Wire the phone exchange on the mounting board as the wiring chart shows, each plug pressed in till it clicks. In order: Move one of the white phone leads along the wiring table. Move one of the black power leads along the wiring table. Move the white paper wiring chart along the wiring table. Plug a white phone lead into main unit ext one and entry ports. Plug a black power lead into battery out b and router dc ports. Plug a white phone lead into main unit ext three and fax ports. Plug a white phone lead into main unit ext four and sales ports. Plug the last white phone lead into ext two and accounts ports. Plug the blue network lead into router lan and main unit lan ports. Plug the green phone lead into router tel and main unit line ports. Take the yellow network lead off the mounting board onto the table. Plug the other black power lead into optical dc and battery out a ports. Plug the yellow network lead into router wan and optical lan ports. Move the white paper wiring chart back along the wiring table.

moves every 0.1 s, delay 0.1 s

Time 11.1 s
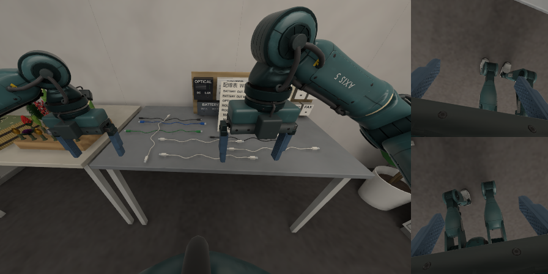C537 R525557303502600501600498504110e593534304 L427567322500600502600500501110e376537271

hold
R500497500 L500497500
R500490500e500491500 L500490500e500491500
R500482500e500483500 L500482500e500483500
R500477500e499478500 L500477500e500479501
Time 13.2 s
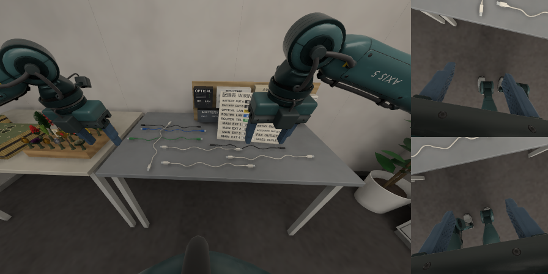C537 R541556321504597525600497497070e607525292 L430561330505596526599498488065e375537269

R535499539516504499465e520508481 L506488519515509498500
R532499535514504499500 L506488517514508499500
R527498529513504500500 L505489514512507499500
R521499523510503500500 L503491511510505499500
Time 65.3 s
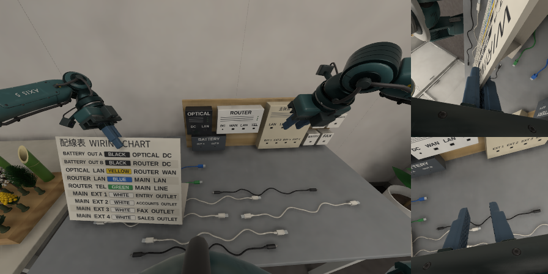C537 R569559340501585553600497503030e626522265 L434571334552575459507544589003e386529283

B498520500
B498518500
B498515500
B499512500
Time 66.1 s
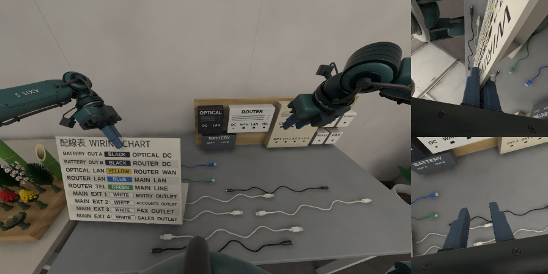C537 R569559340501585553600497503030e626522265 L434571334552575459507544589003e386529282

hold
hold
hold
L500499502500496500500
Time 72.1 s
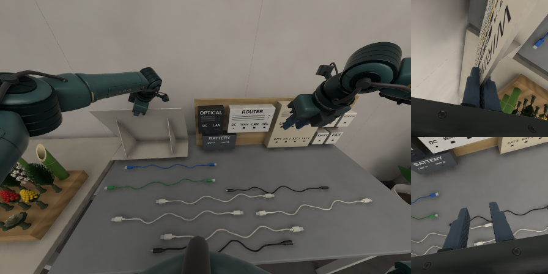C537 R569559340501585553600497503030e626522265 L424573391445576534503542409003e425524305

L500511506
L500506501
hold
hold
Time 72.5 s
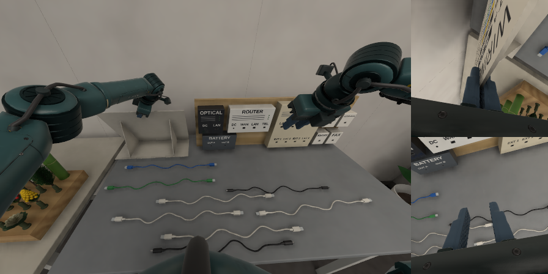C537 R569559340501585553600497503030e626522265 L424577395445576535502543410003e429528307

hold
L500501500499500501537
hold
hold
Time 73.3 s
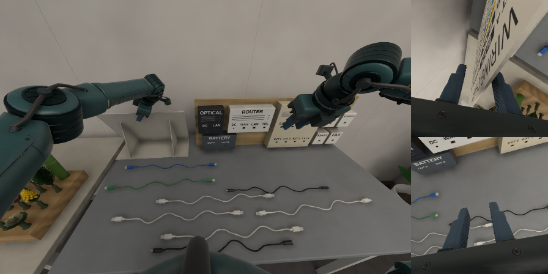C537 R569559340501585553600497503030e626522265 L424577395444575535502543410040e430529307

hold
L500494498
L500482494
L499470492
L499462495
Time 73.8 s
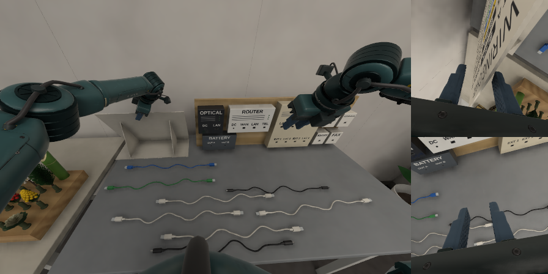C537 R569559340501585553600497503030e626522265 L424574394444575535502543410040e428526306

L499463501
L500469506
L500479507496504502500
L500491504489513506500
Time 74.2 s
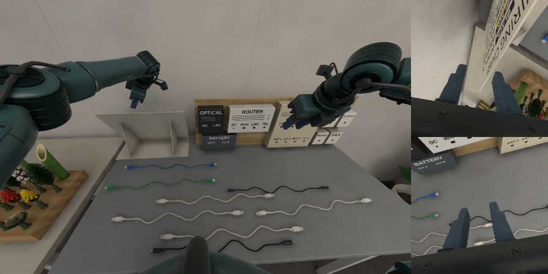C537 R569559340501585553600497503030e626522265 L423559394444576535502543410040e430520305

L500499502481524511500
L500501501474533515500
L501500501470539517500
L501500500469540518500
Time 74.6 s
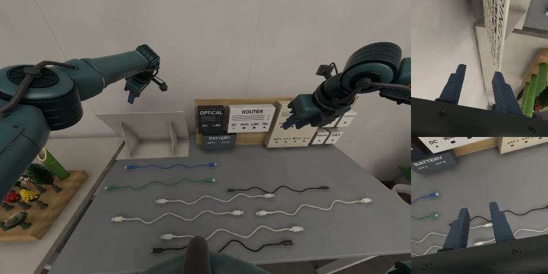C537 R569559340501585553600497503030e626522265 L423556395444576533466515407040e434521306

L500500500469540518500
L500500500469540518500
L500500500468541518500
L500500500468541518500
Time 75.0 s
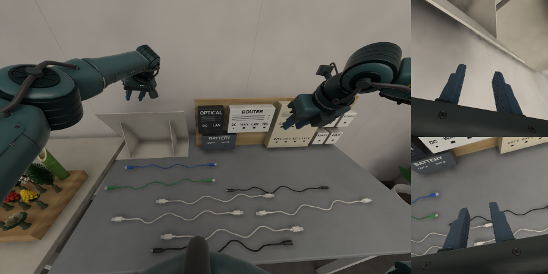C537 R569559340501585553600497503030e626522265 L422556395443576532423463448040e434520305

L500500501469540517500
L500500501469540517500
L500500500469541518500
L500500500469541518500
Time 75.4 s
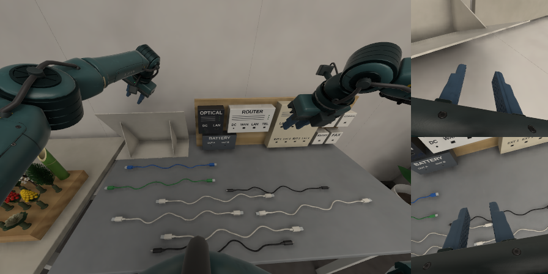C537 R569559340501585553600497503030e626522265 L421555396441575531428434522040e435520306

L500500500470538517500
L500500500473534515500
L500500500478528513500
L500500500484521509500
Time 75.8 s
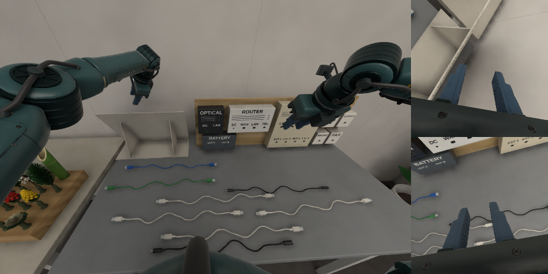C537 R569559340501585553600497503030e626522265 L422555397441574532475445579040e435520305

L500500500490513505500
hold
L500500500499501501500
L500500500
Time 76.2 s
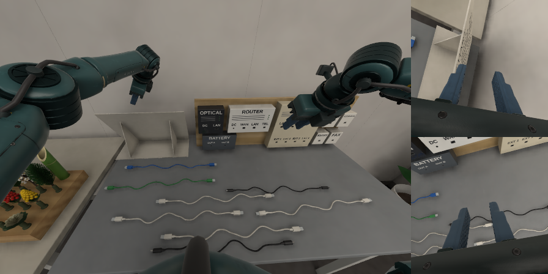C537 R569559340501585553600497503030e626522265 L422555397441573533498457590040e435520305

hold
R498503498500502500500 L500500494500500500490
R494507496500506500500 L501500484499500500500
R490513493500510500500 L501499471497500499500e470477486
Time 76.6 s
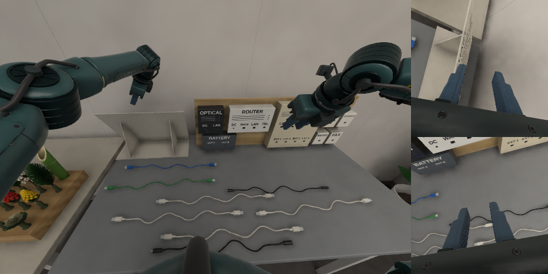C537 R568560340501585553600498502030e626522265 L422555396440573533499458591038e433519305

R487519491500514500500 L502500460496500499500
R485522490500516500500 L502501454495499499500
R483524490500517500500 L503501451495499499500
R482525489500517500500 L504501449495500499500
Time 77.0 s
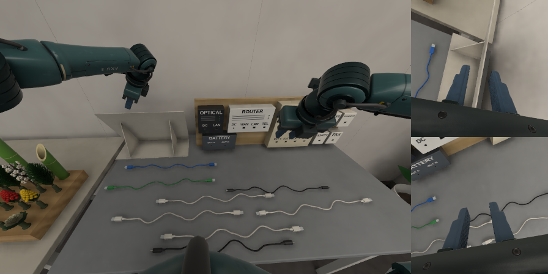C537 R563567336511585552598498482030e622520271 L423554380441575530498462593030e418509298

R482525488500517500500 L504502449494500499500
R482525488500517500500e474492529 L503502448494500498500
R482525489500518500500 L503501448494499498500
R482524489500518500500 L503502449494499499500
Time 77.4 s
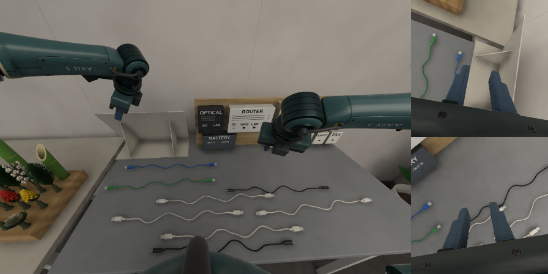C537 R554578332525585547591497458030e613517283 L424555358442578525499469595030e406503288

R482525489500517501500 L504505451494500499500e484494482
R482525489500517501500 L504513455494500499500
R482524488500517500500 L503526463494499499500
R481524488500517500500 L502539472494499499500
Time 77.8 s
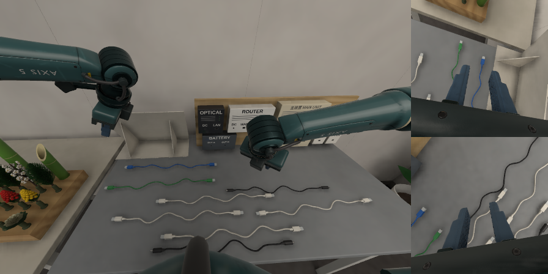C537 R546589327536585539576498435030e599518296 L425558337443580519499476597030e398501281

R481525489500517500500 L502546478494500499500
R481525488500518500500 L504548481494500499500
R481524488500518500500 L504547481494500499500e502516512
R481524488500517501500 L503547481495500499500
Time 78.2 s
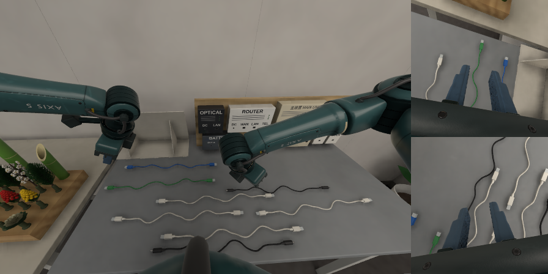C537 R538600322546584528557497418030e585524306 L426576327444582512498484599030e395508283

R482524488500517501500 L502546482495500499500
R482524488500517500500 L502546481495500499500
R481523488500517500500 L502546481495500499500
R481522488500516500500 L503544483495500499500e500531511
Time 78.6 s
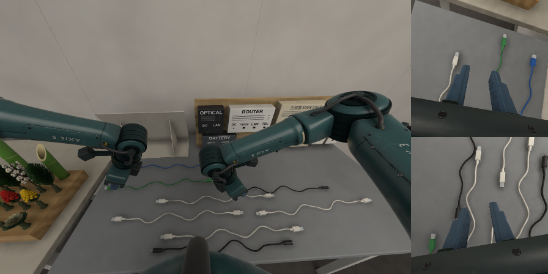C537 R529611317551584516533498406030e573533311 L427597318444583505498492600030e396517289

R482522488500515500500 L503541485496500499500e499533509
R485519489500513501500 L502536487497500499500e501528507
R488515491500511501500 L502529489497500499500e500527504
R492509494500507500500 L501518493e498519501
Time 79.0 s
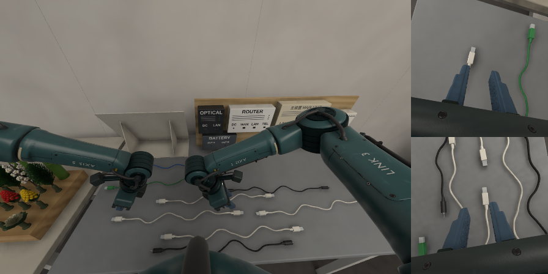C537 R522620312554584503510497401030e563542313 L428616311445584500498499600030e397530293

R497504497 Le497509499
L500501500
hold
hold
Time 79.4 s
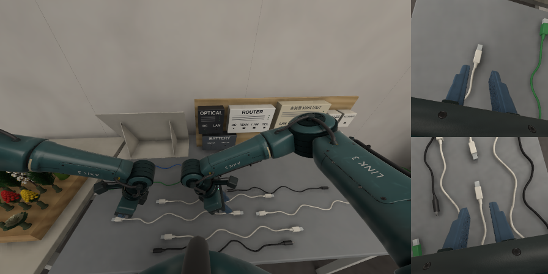C537 R520623311554584500504497400030e561545313 L429621310446584498498500600030e396536293

hold
R505507501500501501500 L496506500500501500500
R510515501500502500500 L491514500
R514520500500502500500 L487520499e490518493
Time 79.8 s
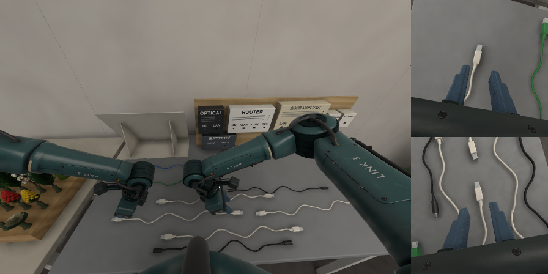C537 R521625311553585499503497400030e562545313 L427623310446584499498500600030e396536293

R515522500 L486522499500501500500e489521492
R514521500e508508499 L487521499e493516492
R512518500 L490517500e494514494
R509514501 L492514500e494512494
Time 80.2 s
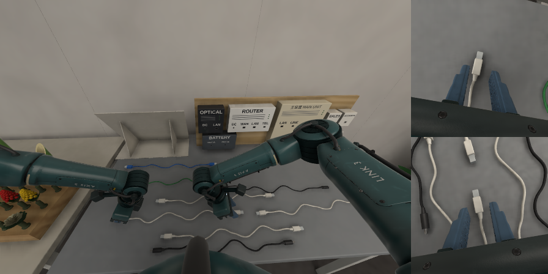C537 R527633311553585499501497400030e566549312 L422631309446584499499501600030e392543290

R506511500 L494511499e496512495
R503506500 L497505500
L499501500
hold
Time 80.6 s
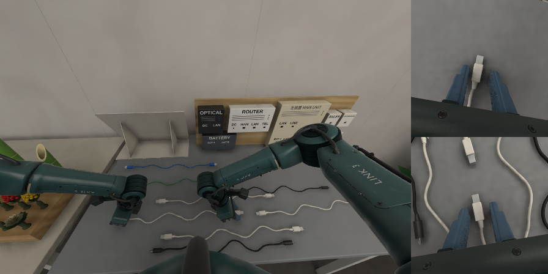C537 R530638311553585499502497400030e567551312 L420635309446584499499500600030e390547288

hold
R500499500500501500470 L500500500500500500470
hold
R500500500
hold
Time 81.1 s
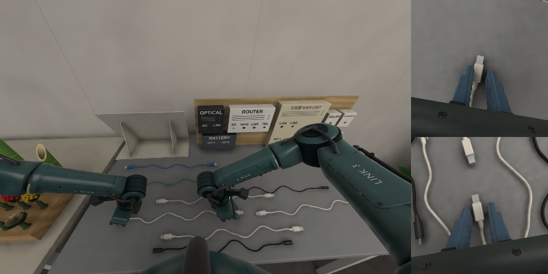C537 R530637311553585498501497400020e567551312 L420635309446584499499500600015e390547288

hold
hold
R500493500500499500500 L500494500
R499481500 L500482500500501500500
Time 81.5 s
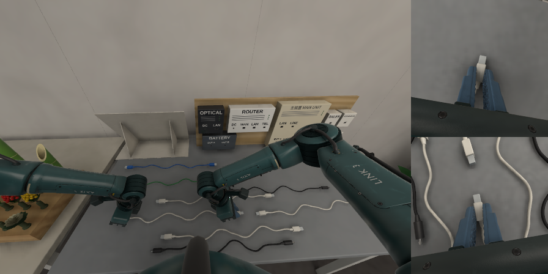C537 R530637311553585498501498400011e567551312 L420635309446584499499500600012e390547288

R499469501500496500500 L501469500500504500500
R499461502500490500500 L501458500500508500500
R501462503500485500500 L506459503499513500500
R505469506500483499500 L514469509499516501500
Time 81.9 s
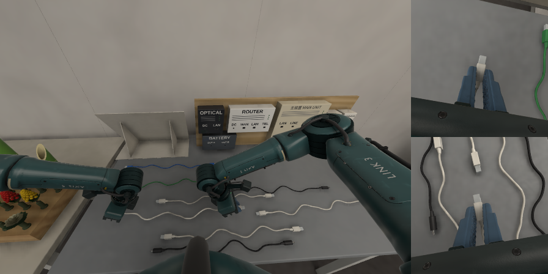C537 R529625311553585503509498400011e569544312 L420623309446584503506500600012e387541285

R510480511500482499500 L524481516500518501500
R516490517500482500500 L534491521500518500500
R521496522500482500500 L539497524500518500500
R523499525500481500500 L541500525500518500500
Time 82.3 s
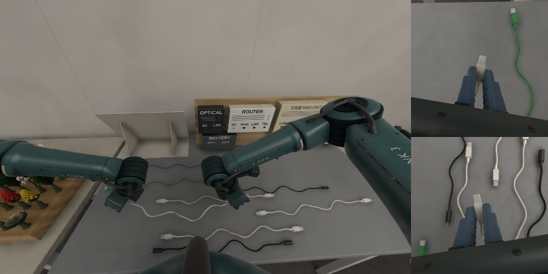C537 R533615316550585517535498406011e576535310 L430613316448584516531501595012e392536290

R523500525500481500500 L542500525500518500500e532498522
R523499524500482500500 L543499525500519500500e533496520
R523499523500482500500 L544498526501519500500
R524500523500481500500 L543499524501518499500
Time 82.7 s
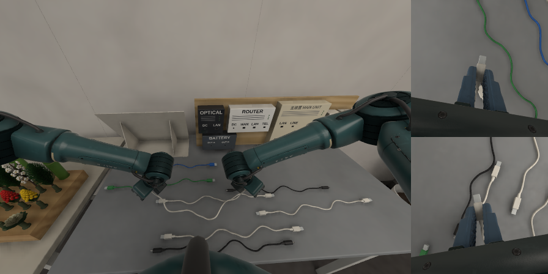C537 R544615326544585530560497420011e588531306 L449613327454584530556502583012e406535299

R524501523500481500500 L542500523500518499500
R522501523500482500500e533505480 L542500523500519500500
R522501523500482500500e531508479 L543501523500519500500
R522501524501481500500e531509477 L543501523500518500500
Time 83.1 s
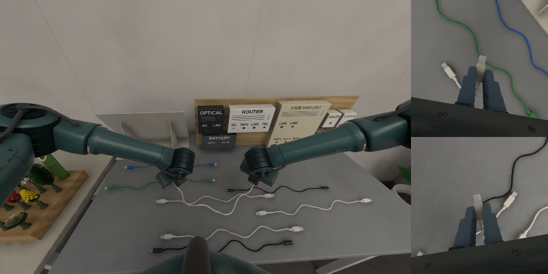C537 R554615336534585541580497440011e601530298 L469613337464584542577501564012e419535305

R521500524501481500500e528509477 L542501522500518499500
R521500522500482500500e525507477 L542501522500519499500
R522499523500482500500e524508476 L542500523501519500500
R522500523500481500500e519507479 L542499523501518500500
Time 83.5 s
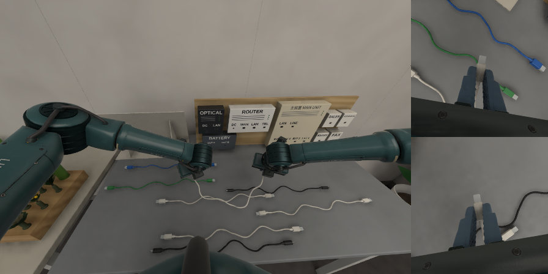C537 R564616346521585549593498465011e613533288 L488613346477584549592502540012e431536308

R522501522500482500500 L542498522500518500500
R519499520500483500500 L540499520500517499500
R516498517500485500500e510505487 L535499517500515499500
R514499514500488500500e507507491 L528499514500512500500
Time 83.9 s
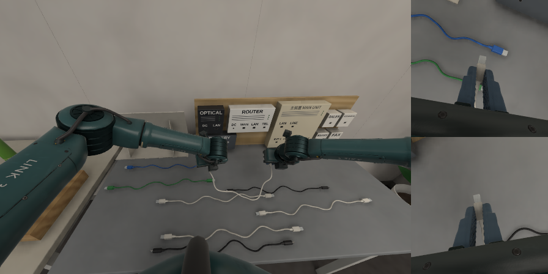C537 R574616355507585552600498491011e620535280 L506613355491584554599502514012e443538309

R510500509500492500500 L518499509500507500500
L508500504500503499500
hold
hold
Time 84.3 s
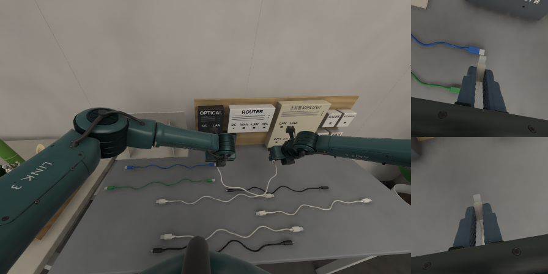C537 R578616359500585553600498504011e622537278 L515613359498584555600501502012e448540308

hold
B500499500
B501497500
B501493500
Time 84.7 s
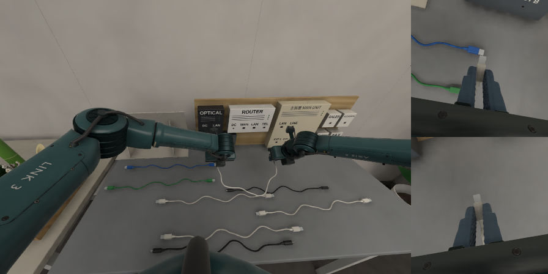C537 R578615359500585553600498503011e622537278 L515613359498584555600501502012e448540308

B502490500
B503486500
B504483500
B504480500
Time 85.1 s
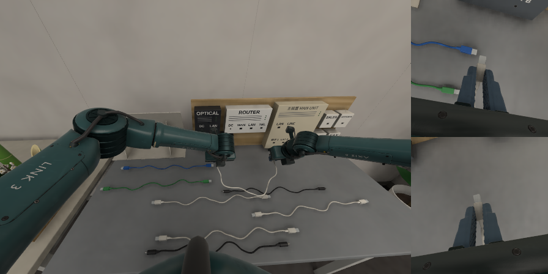C537 R578615359500585553600498503011e621537277 L515613359498584555600501502012e447540308

L500500500 B504478501
B505475501
B506472500
B506469500
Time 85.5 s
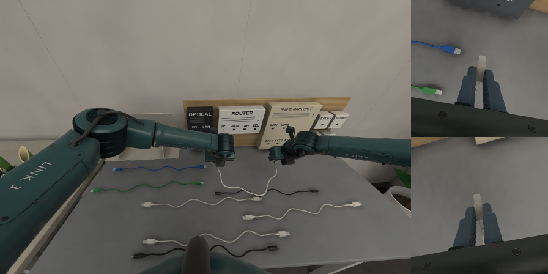C537 R578615359500585553600498503011e620537277 L515613359498584555600501502012e447540308

B506467500
B507466501
B507465501
B507463500
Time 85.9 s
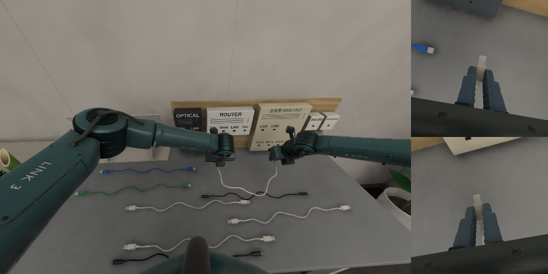C537 R578615359500585553600498503011e620537277 L515613359498584555600501502012e446540308

B508462500
B508462500
B508462501
R500500500 B508461501
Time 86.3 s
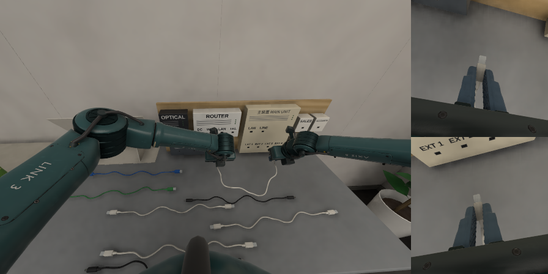C537 R578616359500585553600498503011e620537277 L515613359498584554600501502012e446540308

B508462501
B507462500
B507463500
B507465500
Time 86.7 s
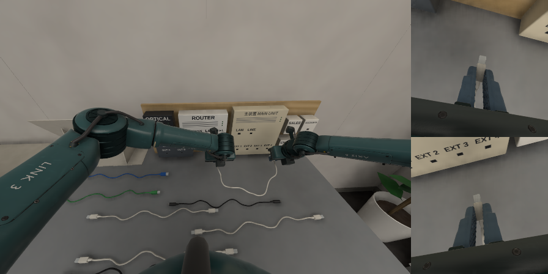C537 R578616359500585553600498503011e620537277 L515613359498584555600501502012e446540308

B507467501
B506468501
B506470500
B505473500
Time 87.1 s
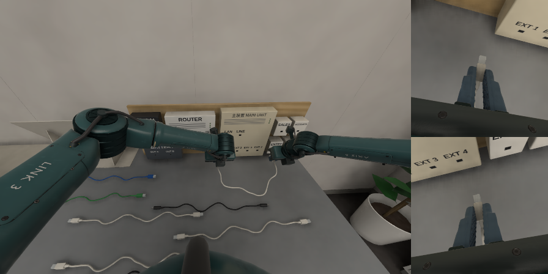C537 R578616359500585553600498503011e620537277 L515613359498584555600501502012e446540308

B505476500
B505478500
B504481500
B503484501
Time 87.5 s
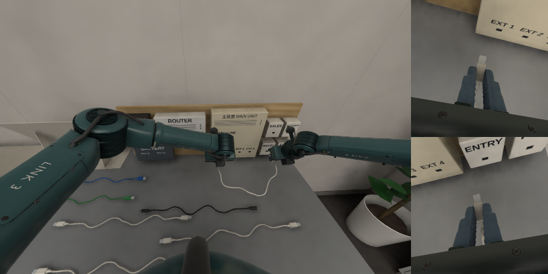C537 R578616359500585553600498503011e621537277 L515613359498584555600501502012e447540308

B502488501
B502491500
B501495500
hold
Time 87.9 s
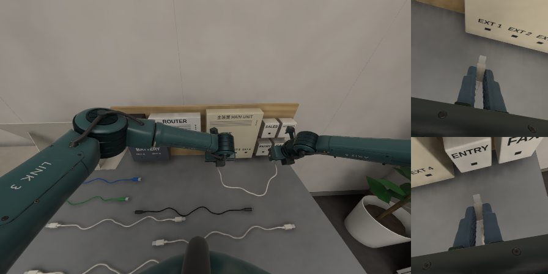C537 R578616359500585553600498503011e621537278 L515613359498584555600501502012e448540308

hold
hold
hold
hold
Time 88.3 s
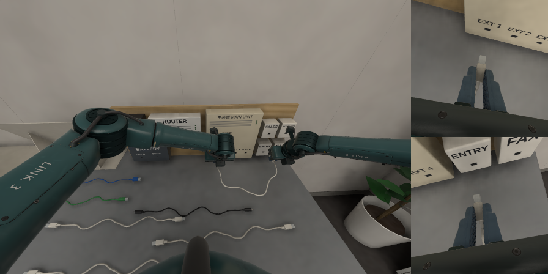C537 R578616359500585553600498503011e622537278 L515613359498584555600501502012e448540308

R500509506 L500509505
R501519513 L500519511499501500500
R501522518 L500522517
R500519519501501500500 L500518520499501500500
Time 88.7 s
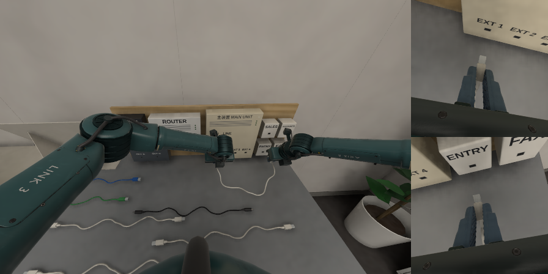C537 R579621363500585553600498503011e620538280 L515618363498584554600501501012e449543308

R499512519 L499512520
R499506518 L499506518
R500503514 L499503514
R500501510 L500501510
